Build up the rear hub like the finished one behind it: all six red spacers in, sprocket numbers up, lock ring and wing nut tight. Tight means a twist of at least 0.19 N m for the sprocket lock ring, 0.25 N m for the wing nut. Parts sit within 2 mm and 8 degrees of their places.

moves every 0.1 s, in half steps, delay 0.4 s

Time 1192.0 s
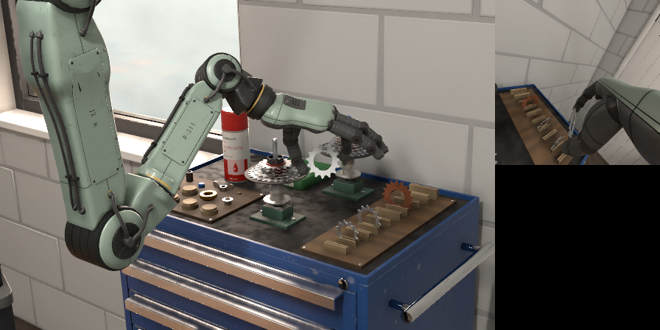C520 R535622602532593520594471485097t517506649i528584649m505661640r481655633e444627534

R487486524483478494500
R487488526483478494500
R487490526485478494500
R487490526485478492500
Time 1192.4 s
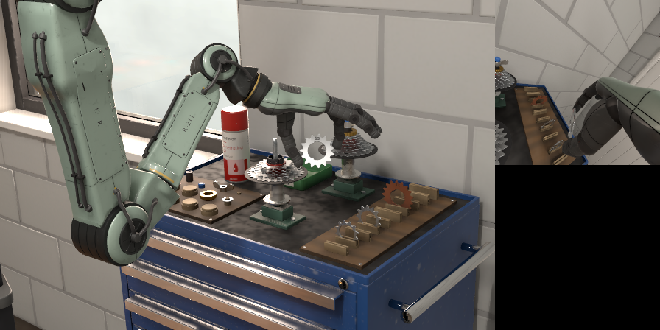C520 R533619607533594513594466505097t517506649i528584649m505661640r481655633e446627537

R485488528483480492500
R485490528483480492500
R485494526485478492500
R483496526485478492500
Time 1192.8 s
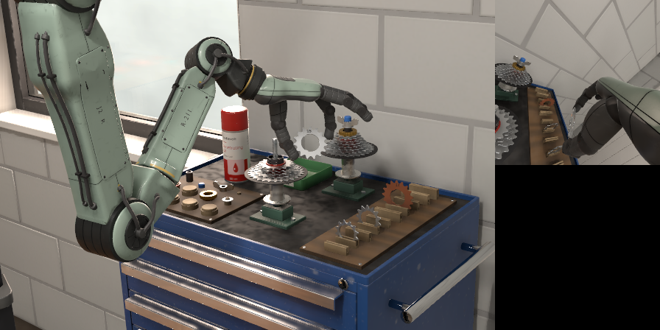C520 R530616612536593506590464526097t517506649i528584649m505661640r481655633e447627540

R483496526483480490500
R483498528483480490500
R483500528485478490500
R483502528485478490500
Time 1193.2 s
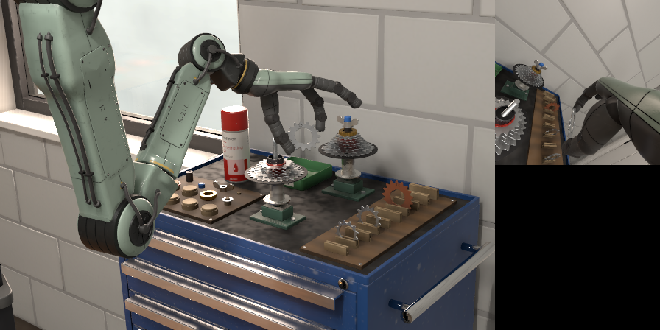C520 R527614618542591500581463545097t517506649i528584649m505661640r481655633e447626542

R483502526484480488500
R481500526484480488500
R481502526484480488500
R483502526484480488500
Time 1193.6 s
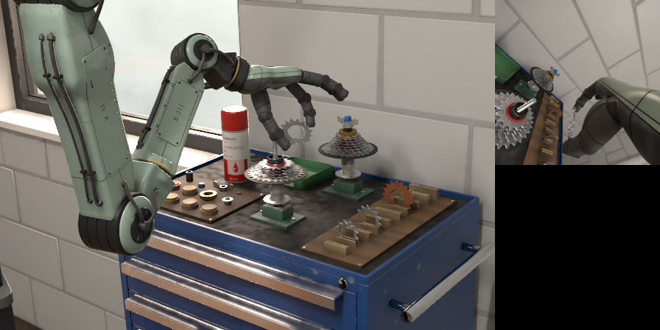C520 R523614624549587495569464562097t517506649i528584649m505661640r481655633e447626544

R482504522484480488500
R482504520484480488500
R484504520484482486500
R484504520484482486500
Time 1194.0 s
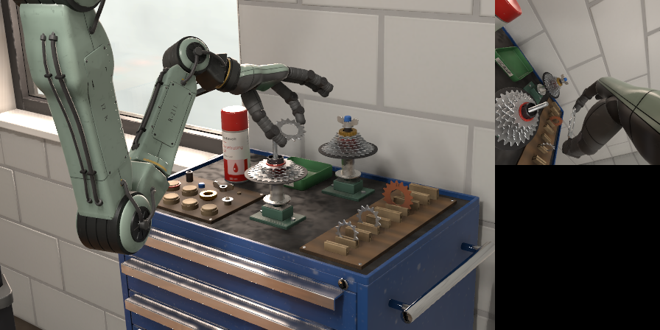C520 R519614631560580492553468578097t517506649i528584649m505661640r481655633e446626544

R484506518484480486500
R486506518486480486500
R486506518486482486500
R486508516484482486500
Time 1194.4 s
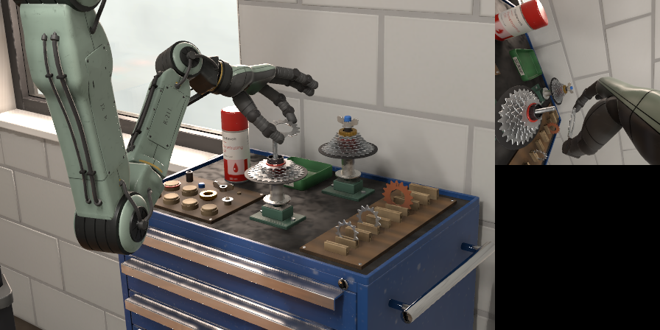C520 R517615635568573492540473587097t517506649i528584649m505661640r481655633e445626544

R486514516484482486500
R488518516486482486500
R493512509493488491500
hold
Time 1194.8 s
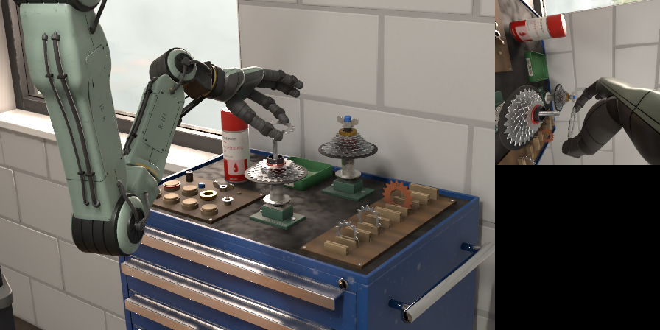C520 R513616639578563494522482596097t517507649i528584649m505661640r481655633e444627542

hold
hold
R500500500500498500500
R498502500498492500500
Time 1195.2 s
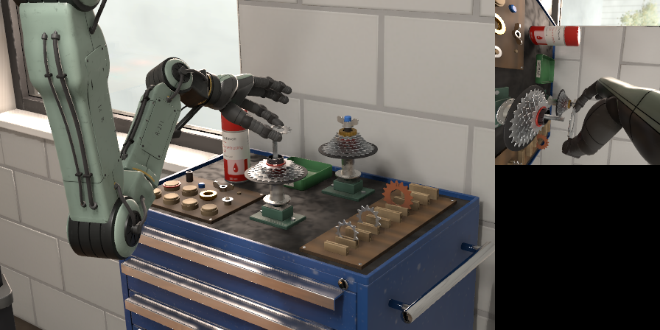C520 R512618642582557497512487598097t517507649i528584649m505661640r481655633e443627540

R498504500498488502500
R498506498498484502500
R498504498498482500500
R498506500498480500500
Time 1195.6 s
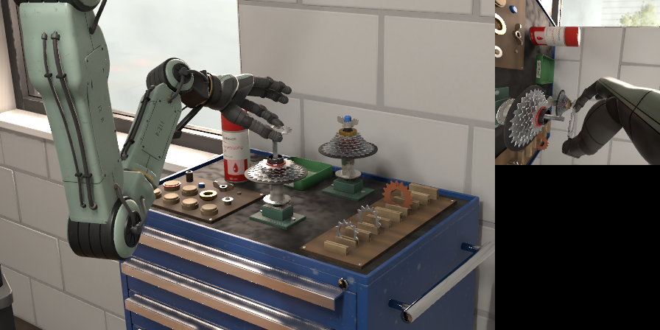C520 R512618642582557499511487599097t517507649i528584649m505661640r481655633e443627540

R498508500498478502500
R498506498498478502500
R500508498500480500500
R500514498498482500500
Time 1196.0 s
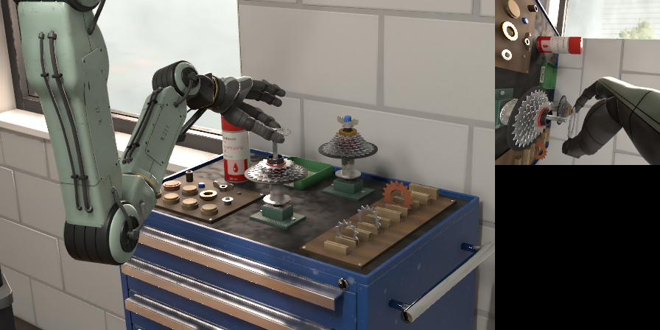C520 R511620642581558510496489599097t517507649i528584649m505661640r481655633e442627536

R498520500498488502500
R498526504
R500530504
R500528500
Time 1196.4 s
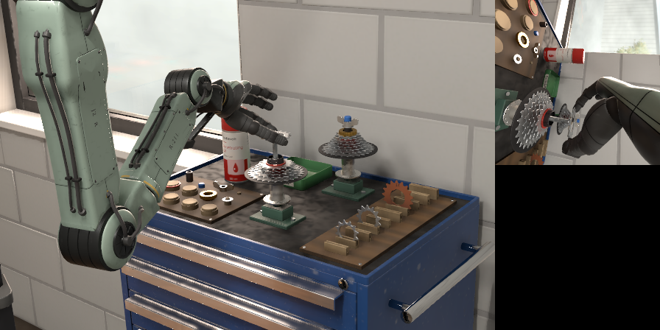C520 R511622642578559522480490598097t517507649i528584649m505661640r481655633e441628532

R500524498
R500520498
R500516498
R500510500
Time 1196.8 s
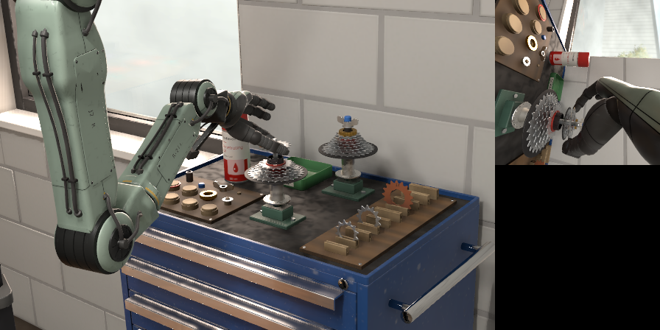C520 R511628643577559523479491597097t517507649i528584649m505661640r481655633e440628530

R500504500
hold
hold
hold
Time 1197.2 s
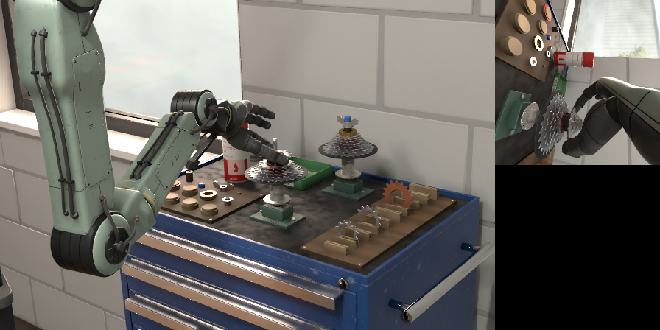C520 R511632643577559523479490597097t517507649i528584649m505661640r481655633e440628529

R500500500
hold
R500502502
R500504502
R500504500
R500504498
R500504498
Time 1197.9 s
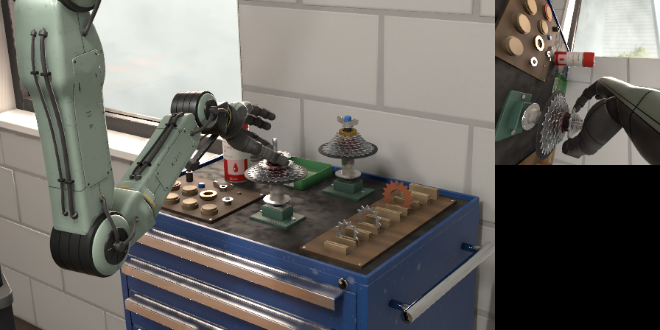C520 R510632643577559523479490597097t517507649i528584649m505661640r481655633e440628529

R500504500
hold
R500502500
hold
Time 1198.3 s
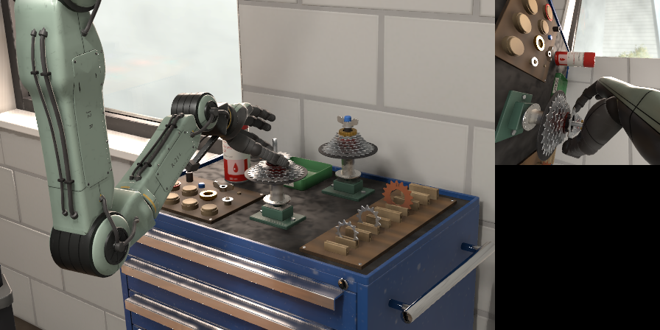C520 R511633643577559523479490597097t517507649i528584649m505661640r481655633e439628528

hold
hold
Rt500503500i500501501
Rt500501500i500499500
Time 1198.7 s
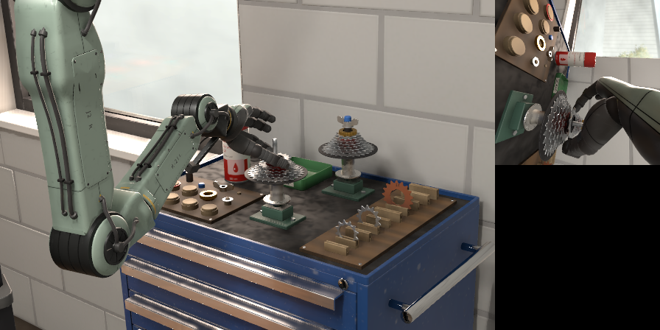C520 R511634643577559523479490597097t517507649i528584649m505661640r481655633e439628528

Rt500499500i500500499
Ri500500499
Rt500499500i500501500
Rt500498500i500502500m500498501r500498501
Rt501495500i500509501m500485506r501488507
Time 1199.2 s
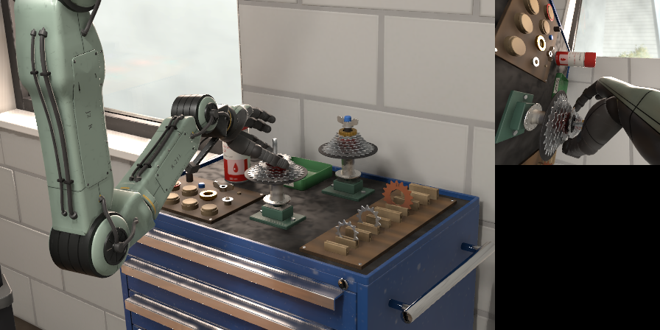C520 R511634643577559523479490597098t517507649i528586650m505661640r481655633e439628528

Rt502493500i500515501m500480508r502482509
Ri500516501m500479507r502481508
Ri500514500m500482504r502486505
Ri499512500m500487502r501491503
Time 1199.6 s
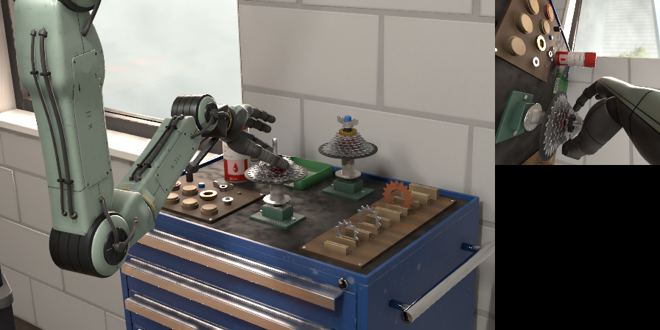C520 R511634643577559523479490597100t517504649i528587649m505661640r481654633e439628528

Rt501500500i499509500m500492501
Rr500497501
Ri500502500
Rm500499500
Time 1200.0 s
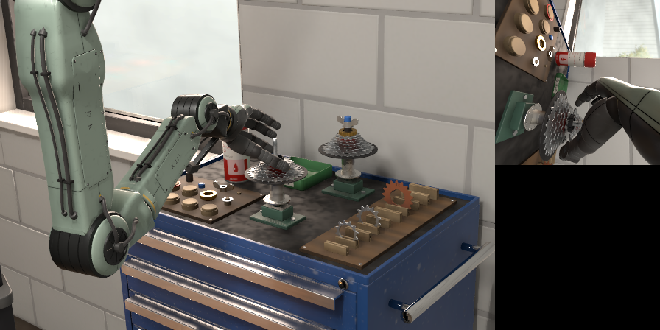C520 R511634643577559523479490597103t519498649i528607650m505632649r483631644e439628528

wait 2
R496492500m500499500r500499500
R492484501m500498500r500498500
R486480502m500497500r500497500
R478478503m500497500r500497500
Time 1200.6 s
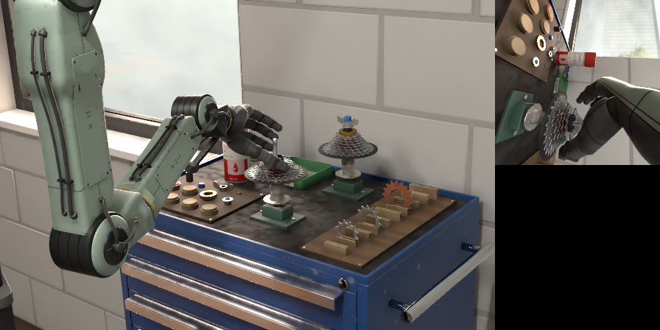C520 R511634643577559523479490597104t520498649i527615650m505626650r483627645e439628528

R468482506m500497500r500497500
R460490505m500497500
R462496504r500498500
R468500504m500497500r500497500
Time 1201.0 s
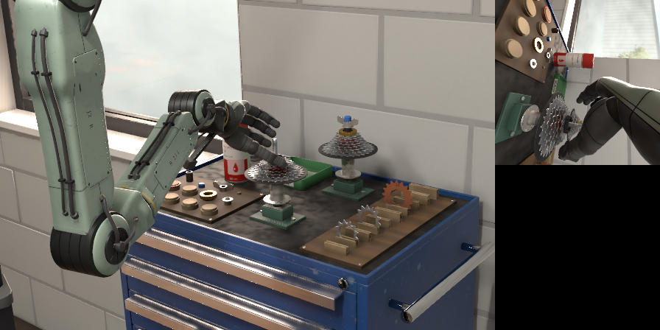C520 R508630643577559523479490597102t520498649i527615650m505624650r484624645e440628529

R476500503r500497500
R484500502m500497500r500497500
R492500501m500497500r500497500
Rm500497500r500497500
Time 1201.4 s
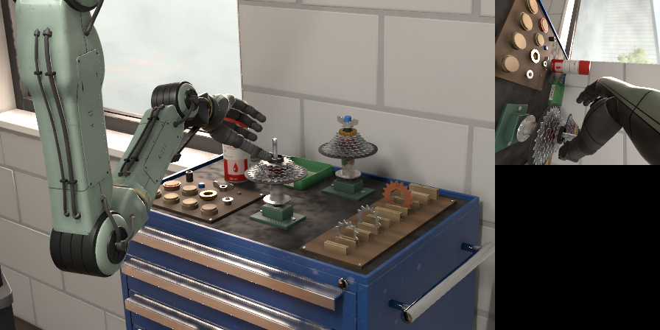C520 R501628644577559523479490597101t520497649i527615650m506621650r484621645e439628528

hold
hold
R495502505t500504500i500497500m500497500r500497500
R485506512500502500500t500507500i500494500m500494500r500493500
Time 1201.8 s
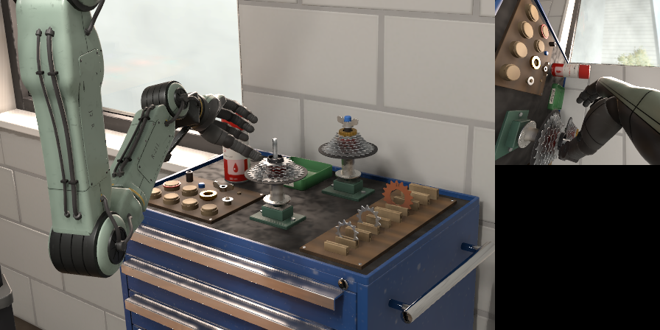C520 R497628645577559523479490597099t520497649i527615650m506617650r484617645e439628527

R478508519500502502500t500510500i500491500m500491500r500491500
R472510521500502502500t500510500i500490500m500490500r500490500
R469512526500502502500t500511500i500489500m500489500r500490500
R465512530498502504500t500511500i500489500m500489500r500489500
R465512530498504504500t500499500i501500500m499500500r500495500
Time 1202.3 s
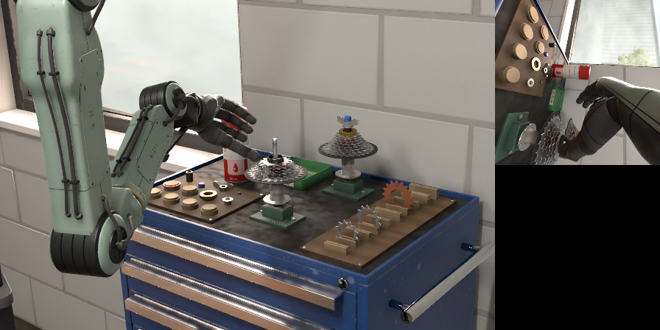C520 R495629646577559522480490597088t520503649i527610650m506611650r484611645e439628529

R467514530500504504500t500509499i500495499m500497499r500495500
R465512530500502504500t500499500i500498500m500498500r500499500
R463512528500502504500t500503500i500495500m500495500r500497500
R463512530500502504500t500503500i500498500m500499500
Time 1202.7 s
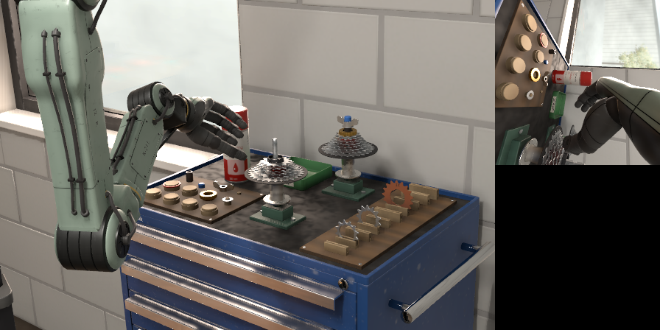C520 R488632653576561520482490598062t520516649i527596650m506597650r484597645e440628534

R465514530500502504500t501519497i500491499m500496499
R467514530500502504500t499500500i500499500m500499500
R465514528500502504500t499495501i500502501m500498501
R463512530500502504500m500500501
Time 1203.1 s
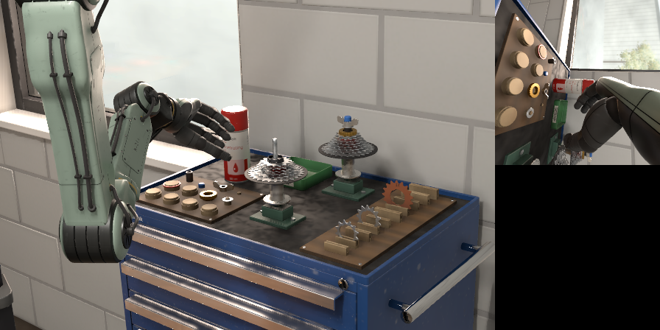C520 R480635659575563518485490598057t520518649i527593650m505595650r484594645e440627539

R465512530498504504500i500502500
R465514530498504504500
R465514530500502504500
R467514528500502504500
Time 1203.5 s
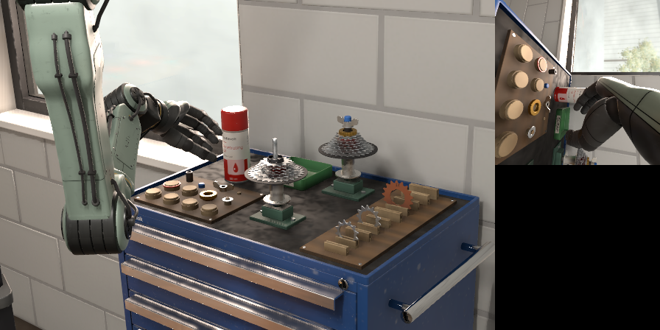C520 R473638665574565517487489599051t519522648i527591650m505593650r484593645e439627544

R467516528500502504500
R467518528500502504500
R467522526500502504500
R471528524500502504500
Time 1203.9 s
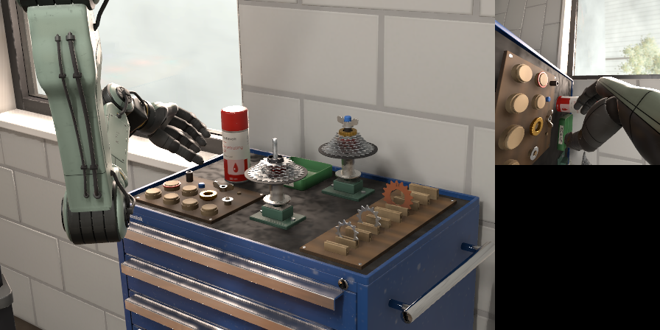C520 R466641672573567515490489599054t519519649i527593650m505593650r484593645e437625552

R473530523500502504500
R474532521
R476532521500502502500
R480530516500502504500
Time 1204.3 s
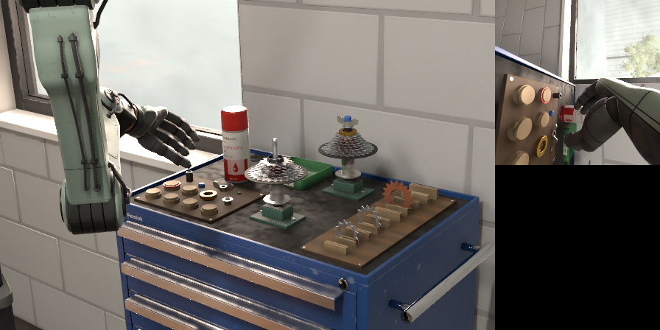C520 R458645679571569513493489599054t519519649i527593650m505593650r484593645e435623558

R484524514
R487518510
R491514507
R494508503500500502500
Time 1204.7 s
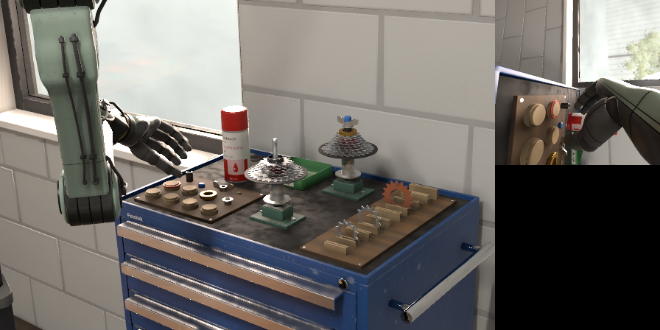C520 R452653684570570511495489599054t519519649i527593650m505593650r484593645e432621564

hold
R500500500
hold
hold
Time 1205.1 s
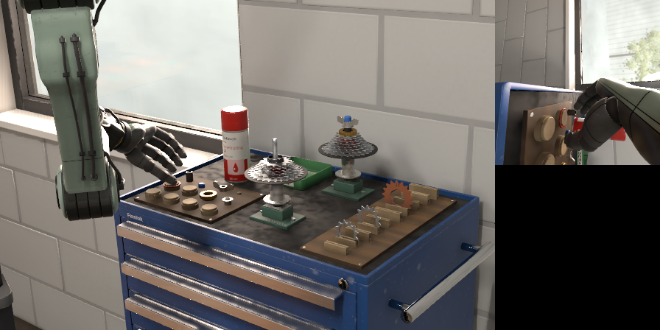C520 R449657686570571511495489599054t519519649i527593650m505593650r484593645e431620566

R500502500
R500504500
R500506500
R500510500
R500510500
R498510500
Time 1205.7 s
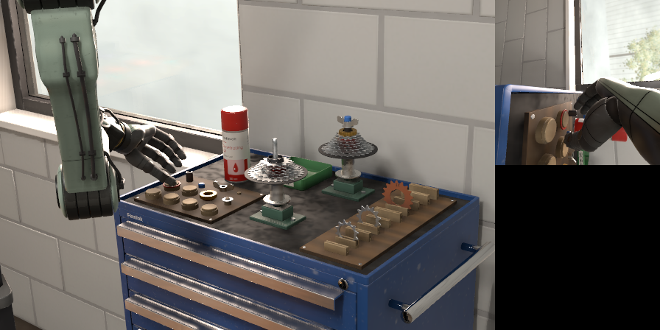C520 R449658686569571511496489599054t519519649i527593650m505593650r484593645e431620566

R498510500
R500510500
R500508500
R500506500
